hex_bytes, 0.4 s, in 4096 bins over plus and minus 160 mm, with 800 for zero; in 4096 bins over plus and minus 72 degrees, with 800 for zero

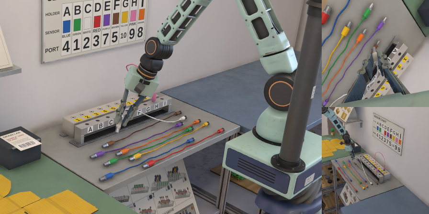R -60 745 1624, -35 93 9, -92 -33 -19, 15. Base. Camera 855, 4 39 92, 100 -9 0

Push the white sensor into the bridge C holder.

6BC84E6E28045FB503FFF800800800
